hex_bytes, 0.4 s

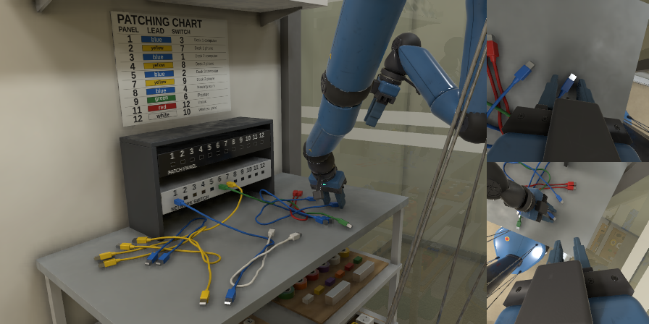R 373 172 1164, -33 92 21, 14 -17 98, 24. L 266 419 1147, 33 84 42, 80 0 -60, 39. Base. Camera 437, -1 24 97, 100 4 0

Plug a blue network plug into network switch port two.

800800800800800800BF7800800800800800800FFF800800800
